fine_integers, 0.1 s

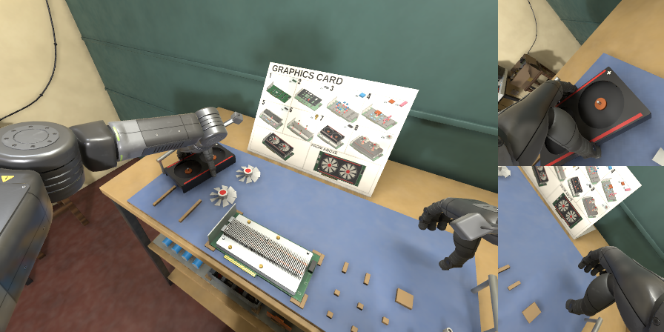R 409 -292 122, 0 0 -100, 100 1 0, 63, tips 15 8 125, 21 85 126, 4 86 126, -12 86 122, -27 88 109. L 661 247 32, 0 0 -100, -63 -78 0, 96, tips 16 12 123, 21 -108 122, 4 -105 125, -13 -104 121, -28 -104 102. Base. Camera 146 12 518, 73 12 -67, 14 -99 -2
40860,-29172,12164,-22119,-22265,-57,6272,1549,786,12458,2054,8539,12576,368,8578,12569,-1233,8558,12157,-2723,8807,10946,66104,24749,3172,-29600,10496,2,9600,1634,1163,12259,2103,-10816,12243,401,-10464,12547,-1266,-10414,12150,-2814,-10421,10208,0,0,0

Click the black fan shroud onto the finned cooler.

40812,-29184,12191,-22121,-22270,-65,6292,1557,737,12458,2050,8615,12574,372,8584,12569,-1228,8523,12149,-2725,8759,10951,66105,24670,4559,-29586,10486,-10,8961,1392,473,12451,2103,-10176,12452,418,-9942,12623,-1262,-10061,12257,-2811,-10622,10112,3,2,-1
